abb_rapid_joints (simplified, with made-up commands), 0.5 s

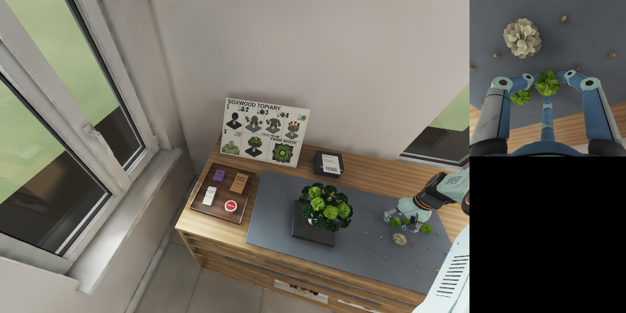R joints 31 62 72 3 43 -68, 526 -320 816, 0 0 -100, 82 58 0, 31, tips 0 -23 146, 20 11 146, -21 12 146. Torso joints 320. Base. Head 15 48. Camera 44 230 1570, 65 17 -74, 26 -97 0
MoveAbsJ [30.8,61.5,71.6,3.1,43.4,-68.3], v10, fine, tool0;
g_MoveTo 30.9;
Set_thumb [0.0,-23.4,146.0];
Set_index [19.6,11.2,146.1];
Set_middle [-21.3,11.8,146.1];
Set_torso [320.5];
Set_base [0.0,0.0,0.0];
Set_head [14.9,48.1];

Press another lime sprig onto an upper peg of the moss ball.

MoveAbsJ [30.9,59.8,72.4,3.1,44.4,-68.3], v40, fine, tool0;
g_MoveTo 16.4;
Set_thumb [0.0,-17.8,144.1];
Set_index [11.0,6.1,142.1];
Set_middle [-12.4,6.9,142.6];
Set_base [-0.1,0.0,0.0];
